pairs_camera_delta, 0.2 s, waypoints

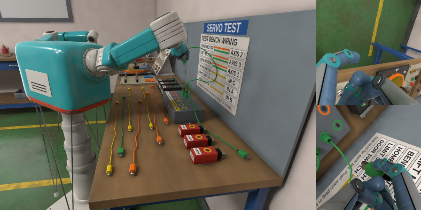R 142 -248 998, 41 46 79, 81 -58 -8, 0, tips 0 26 79, 18 0 126, 0 19 126, 15 0 92. L -510 -371 1452, -22 55 81, -87 -48 8, 0, tips 0 -26 78, 25 0 123, 0 -25 124, 15 0 92. Base. Camera 1256, 0 -92 -39

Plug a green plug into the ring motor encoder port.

R: position x=-2 y=-8 z=+32 rotation rx=+1.0 ry=+0.2 rz=-0.4 thumb thumb_x=+0 thumb_y=-3 thumb_z=+6 index index_x=-13 index_y=+0 index_z=-5 middle middle_x=+0 middle_y=-14 middle_z=-6 ring ring_x=+4 ring_y=+0 ring_z=-9 | L: position x=+0 y=+0 z=+0 rotation rx=-0.1 ry=+0.0 rz=+0.0 thumb thumb_x=+0 thumb_y=+2 thumb_z=+6 index index_x=+0 index_y=+0 index_z=+0 middle middle_x=+0 middle_y=+0 middle_z=+0 ring ring_x=+3 ring_y=+0 ring_z=-9 | base forward=+0 left=+0 turn_left=+0.0
